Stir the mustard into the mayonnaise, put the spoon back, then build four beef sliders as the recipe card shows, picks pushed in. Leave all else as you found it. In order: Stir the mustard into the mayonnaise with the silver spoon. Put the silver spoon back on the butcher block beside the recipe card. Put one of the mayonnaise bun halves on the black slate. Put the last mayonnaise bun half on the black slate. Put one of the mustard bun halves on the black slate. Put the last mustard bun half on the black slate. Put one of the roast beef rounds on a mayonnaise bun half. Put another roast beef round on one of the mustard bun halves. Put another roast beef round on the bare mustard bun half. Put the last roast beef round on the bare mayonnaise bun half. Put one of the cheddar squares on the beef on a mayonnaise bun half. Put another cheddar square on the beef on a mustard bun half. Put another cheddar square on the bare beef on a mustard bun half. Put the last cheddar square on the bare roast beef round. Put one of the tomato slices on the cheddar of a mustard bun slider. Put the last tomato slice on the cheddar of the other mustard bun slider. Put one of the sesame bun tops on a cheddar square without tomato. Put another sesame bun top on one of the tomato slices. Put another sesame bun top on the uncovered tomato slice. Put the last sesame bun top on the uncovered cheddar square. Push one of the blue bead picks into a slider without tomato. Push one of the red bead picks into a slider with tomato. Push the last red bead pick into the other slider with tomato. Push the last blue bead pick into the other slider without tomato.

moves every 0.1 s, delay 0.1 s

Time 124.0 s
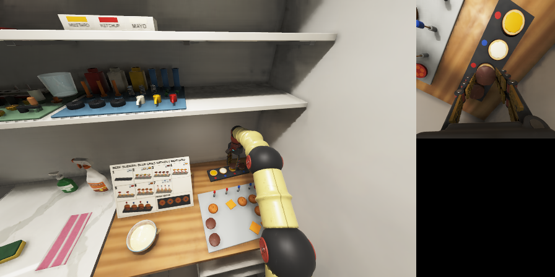C534 R546682428502600502427500568052e546578329

R501500499
R501507500
R502514501
R501515501
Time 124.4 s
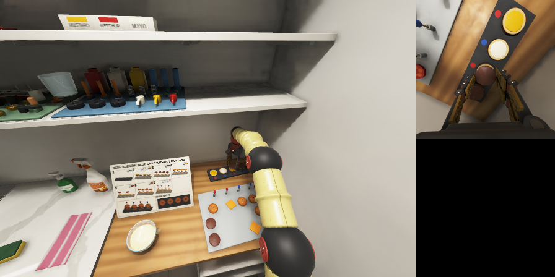C534 R547686429502600502427500568052e546580330

R501509501501500500515
R501503499501500500511
R501502498500500500500
hold
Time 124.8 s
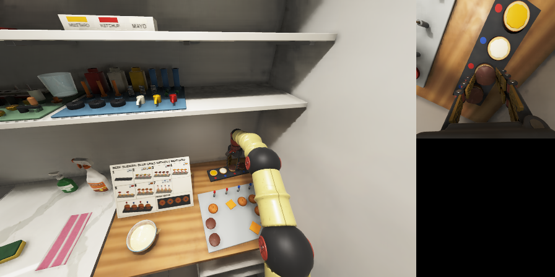C534 R547689429502600502427500568057e546582331

hold
hold
hold
hold
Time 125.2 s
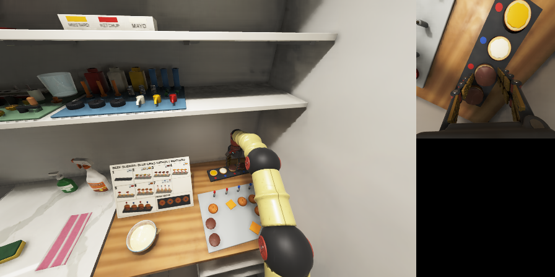C534 R547689429502600502427500568063e546582331

hold
R500489498
R499480494
R493473482500499500500
